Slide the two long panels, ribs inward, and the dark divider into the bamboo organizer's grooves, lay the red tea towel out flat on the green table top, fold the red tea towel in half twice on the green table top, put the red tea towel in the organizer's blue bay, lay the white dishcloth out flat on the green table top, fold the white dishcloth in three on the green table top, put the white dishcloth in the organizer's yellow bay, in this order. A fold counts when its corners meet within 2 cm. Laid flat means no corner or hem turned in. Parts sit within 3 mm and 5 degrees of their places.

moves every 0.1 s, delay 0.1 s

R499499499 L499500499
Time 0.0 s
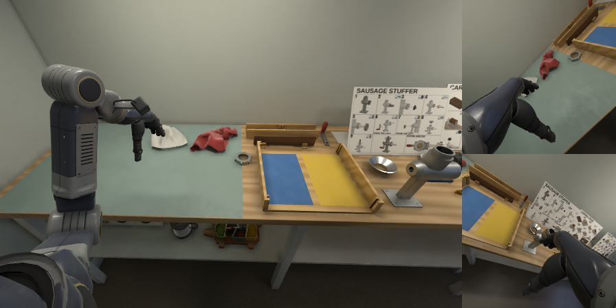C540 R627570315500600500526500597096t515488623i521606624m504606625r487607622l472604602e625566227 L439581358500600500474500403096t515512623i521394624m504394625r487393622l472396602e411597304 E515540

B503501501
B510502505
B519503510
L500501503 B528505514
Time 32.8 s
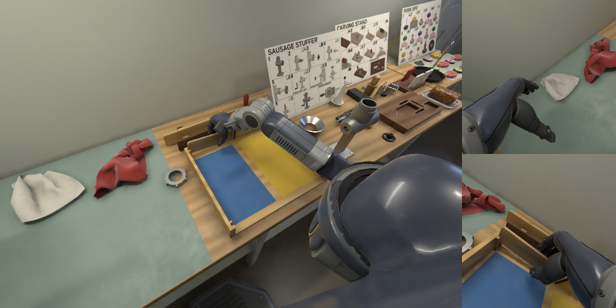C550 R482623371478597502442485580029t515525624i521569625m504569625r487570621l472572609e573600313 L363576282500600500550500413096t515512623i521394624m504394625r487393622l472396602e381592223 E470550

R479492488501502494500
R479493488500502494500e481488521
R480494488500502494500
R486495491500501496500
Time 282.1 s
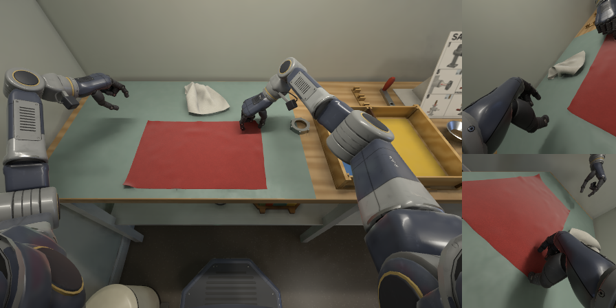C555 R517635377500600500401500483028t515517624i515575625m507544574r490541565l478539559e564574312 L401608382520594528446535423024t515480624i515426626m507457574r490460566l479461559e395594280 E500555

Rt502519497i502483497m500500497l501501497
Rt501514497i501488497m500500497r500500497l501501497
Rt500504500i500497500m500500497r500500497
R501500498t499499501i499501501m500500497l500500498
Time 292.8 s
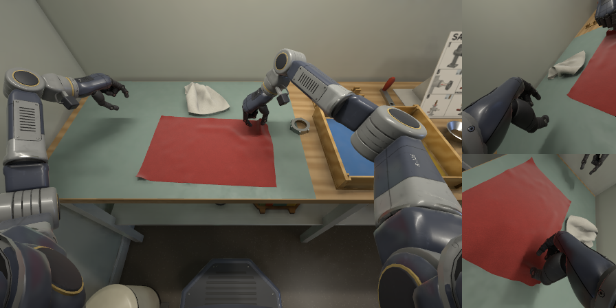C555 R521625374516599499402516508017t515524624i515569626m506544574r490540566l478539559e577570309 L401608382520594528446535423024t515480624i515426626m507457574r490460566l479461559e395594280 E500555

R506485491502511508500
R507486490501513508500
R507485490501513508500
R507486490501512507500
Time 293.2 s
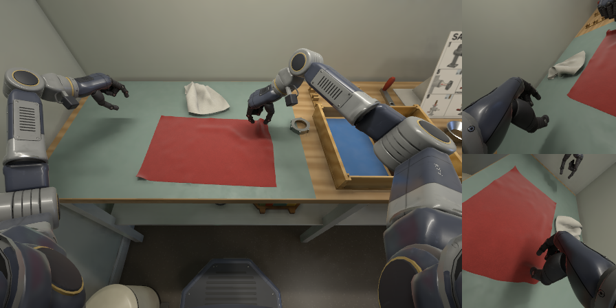C555 R523618370504600500404504527017t515524624i515569626m506544574r490540566l478539559e588573303 L401608382520594528446535423024t515480624i515426626m507457574r490460566l479461559e394594280 E500555

R505489492501509505500
R503493495501506503500
R501497497
hold
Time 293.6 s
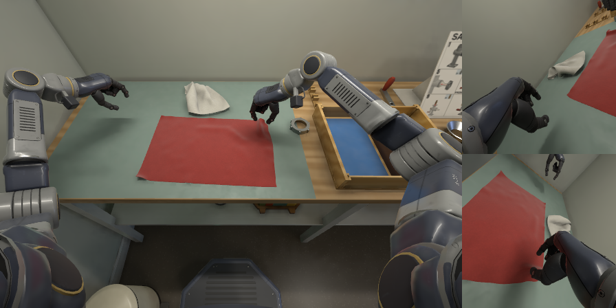C555 R524616368500600501406500534017t515524624i515569626m506544574r490540566l478539559e593574299 L401608382520594528446535423024t515480624i515426626m507457574r490460566l479461559e394594280 E500555

hold
R501499499
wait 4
R501499500
hold
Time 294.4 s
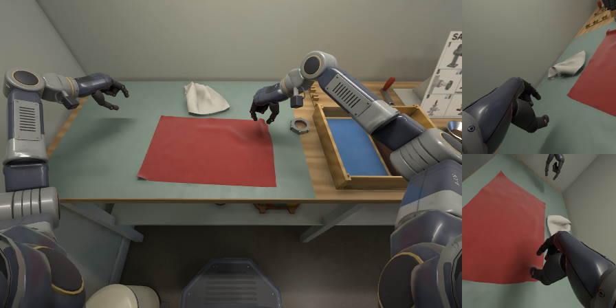C555 R524616369500600501406500534017t515524624i515569626m506544574r490540566l478539559e593574299 L401608382520594528446535423024t515480624i515426626m507457574r490460566l479461559e395594280 E500555

hold
hold
R500500499500503500500e501497500
R499500499500506500500
R499501500500511501500
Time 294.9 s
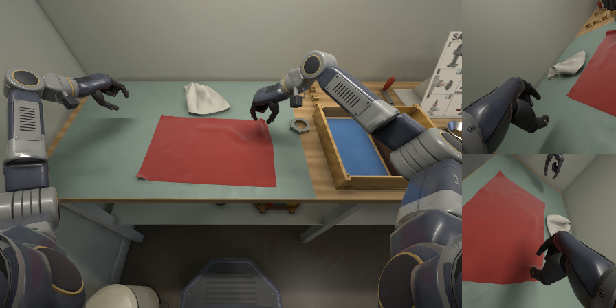C555 R524616369500600500407500537017t515524624i515569626m506544574r490540566l478539559e594573299 L401608382520594528446535423024t515480624i515426626m507457574r490460566l479461559e395594280 E500555

R498502501500515501500
R498502501500517500500
R498502501500517500500
R498502502501518500500e503494500
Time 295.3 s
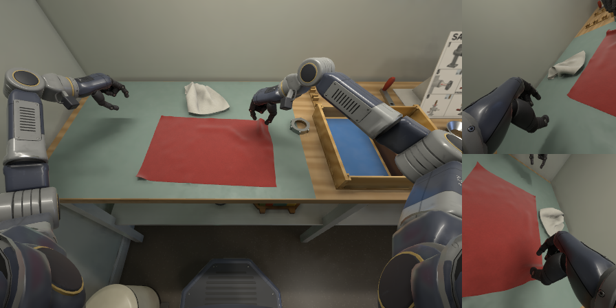C555 R523617370500600500420500560017t515524624i515569626m506544574r490540566l478539559e595574297 L401608382520594528446535423024t515480624i515426626m507457574r490460566l479461559e394594280 E500555

R498502502501518500500
R498502502500518500500
R498502502500518500500
R497502502500518500500
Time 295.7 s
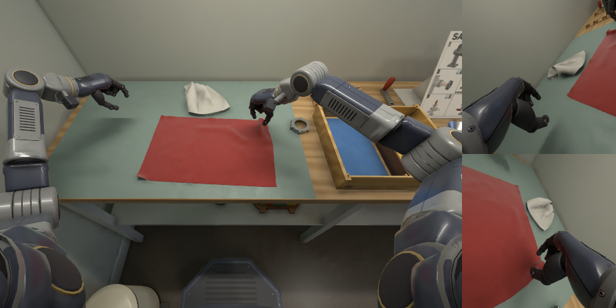C555 R522618371500600500439500579017t515524624i515569626m506544574r490540566l478539559e596571298 L401607382520594528446535423024t515480624i515426626m507457574r490460566l479461559e394594280 E500555

R498502503500518500500
R498502502500518500500e493496506
R498502501500519500500
R498502502500519500500
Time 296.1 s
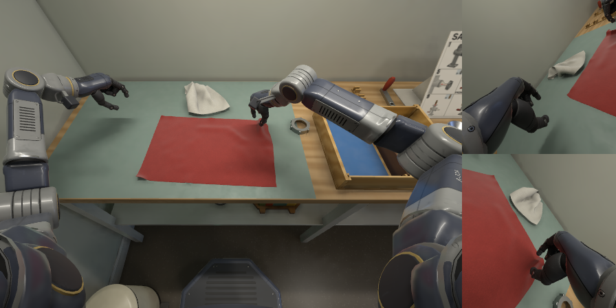C555 R521620373500600500464500593017t515524624i515569626m506544574r490540566l478539559e593570300 L401608382520594528446535423024t515480624i515426626m507457574r490460566l479461559e395594280 E500555

R497503502500518501500
R497502502501518500500
R497502502501518500500e486498510
R498502502500518500500
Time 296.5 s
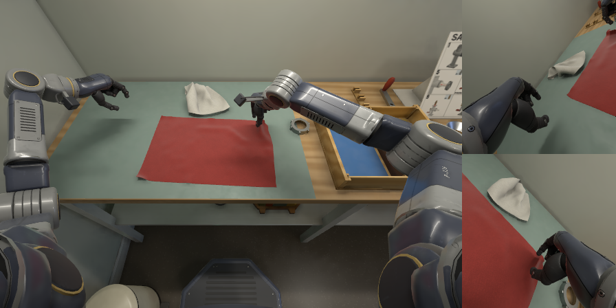C555 R519621374500600501488499599017t515524624i515569626m506544574r490540566l478539559e588571303 L401608382520594528446535423024t515480624i515426626m507457574r490460566l479461559e395594280 E500555

R498501503500518500500
R498502502500518500500
R498502502500518500500
R498502502500518500500
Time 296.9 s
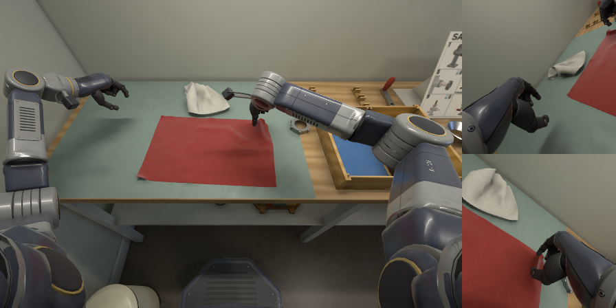C555 R518622375500600501519500598017t515524624i515569626m506544574r490540566l478539559e581571307 L401608382520594528446535423024t515480624i515426626m507457574r490460566l479461559e395594280 E500555

R497502501500518500500e480498509
R498502502500517500500
R499501502500516500500
R499501501500512500500
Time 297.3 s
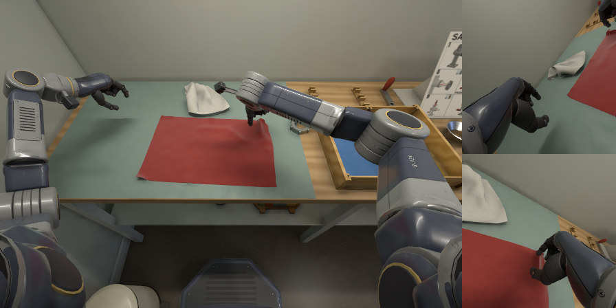C555 R517623376500600500541500591017t515524624i515569626m506544574r490540566l478539559e573571310 L401608382520594528446535423024t515480624i515426626m507457574r490460566l479461559e395594280 E500555

R500501500500507500500
R501500500500503500500
hold
hold
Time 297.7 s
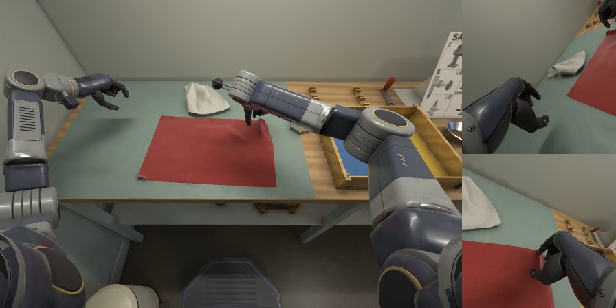C555 R517624377500600500550500587017t515524624i515569626m506544574r490540566l478539559e571571311 L401608382520594528446535423024t515480624i515426626m507457574r490460566l479461559e395594280 E500555

R502499500499499500500i500501500
R503499501497497501500t501498500i500502500
R505498503494493502500
R508498505492491502500t500497500i499503500
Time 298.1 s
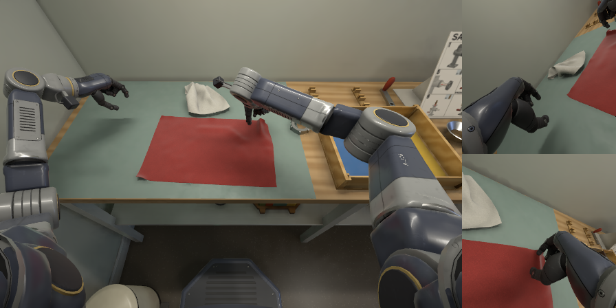C555 R518623378498600493543507590020t515523624i515571626m506544574r490540566l478539559e572571311 L401608382520594528446535423024t515480624i515426626m507457574r490460566l479461559e395594280 E500555

R508498506491490503500i500502500
R508498507490489503500t500497500i500503500
R508498507490489503500
R507498507490489503500t500496501i500503500
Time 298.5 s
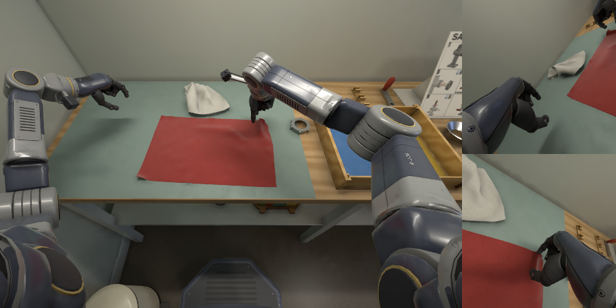C555 R521623380496598480530521593024t515520624i515574626m506544574r490540566l478539559e572570311 L401608382520594528446535423024t515480624i515426626m507457574r490460566l479461559e395594280 E500555

R508498507490489503500
R508498507491489503500t500497500i500503500
R507499507491489502500
R507499507490489502500t500498500i500503500
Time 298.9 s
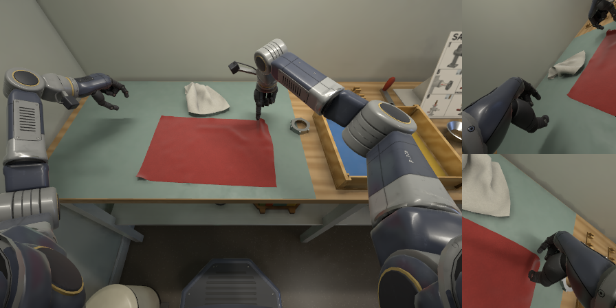C555 R524622384497593464513536593029t515517625i515577626m506544574r490540566l478539559e567568313 L401608382520594528446535423024t515480624i515426626m507457574r490460566l479461559e395594280 E500555

R506499506491490502500t500498500
R506501505492491502500
R504504502495495502500
R502507499499498501500
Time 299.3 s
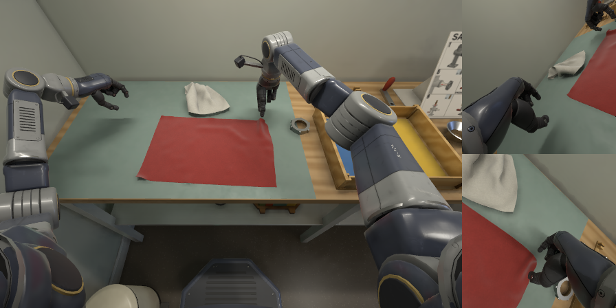C555 R526623386499588453500547588031t515515625i515579626m506544574r490540566l478539559e559565315 L401608382520594528446535423024t515480624i515426626m507457574r490460566l479461559e395594280 E500555

R503510497
R503510496
R502510497
R501510497
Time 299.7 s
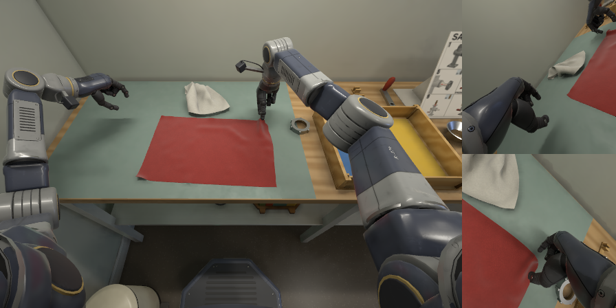C555 R526627385500588453500547588031t515515625i515579626m506544574r490540566l478539559e559568314 L401608382520594528446535423024t515480624i515426626m507457574r490460566l479461559e395594280 E500555

R501508496
R501506495
R501503493e505500499
R501500492
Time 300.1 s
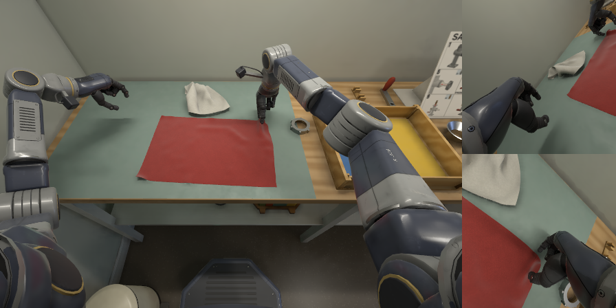C555 R526631383500588453500547588031t515515625i515579626m506544574r490540566l478539559e561569313 L401608382520594528446535423024t515480624i515426626m507457574r490460566l479461559e395594280 E500555

R502499492
R501500491
R502499492
R501499492
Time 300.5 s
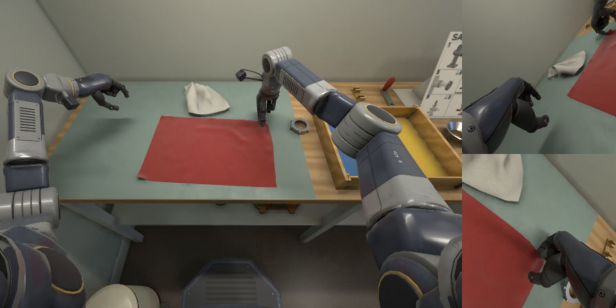C555 R526631381500588453500547588032t515515625i515579626m506544574r490540566l478539559e565570312 L401608382520594528446535423024t515480624i515426626m507457574r490460566l479461559e395594280 E500555

R502499492
R502499492
R501500492
R501500493
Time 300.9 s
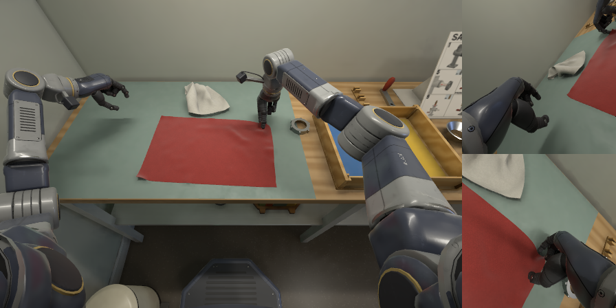C555 R527631378500589453500547589032t515515625i515579626m506544574r490540566l478539559e569572311 L401608382520594528446535423024t515480624i515426626m507457574r490460566l479461559e395594280 E500555

R501500495
R501499496
hold
hold
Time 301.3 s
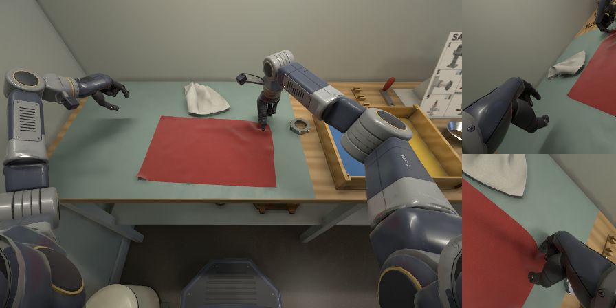C555 R527631377500588453500547588032t515515625i515579626m506544574r490540566l478539559e570572311 L401608382520594528446535423024t515480624i515426626m507457574r490460566l479461559e395594280 E500555

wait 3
R502499499
R503499499
R504499498
R505499497
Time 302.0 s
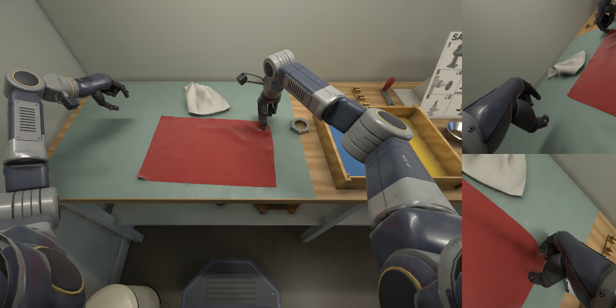C555 R528631377500588453500547588032t515515625i515579626m506544574r490540566l478539559e571572311 L401608382520594528446535423024t515480624i515426626m507457574r490460566l479461559e395594280 E500555

R506500497
R507500498
R506499498
R506499497
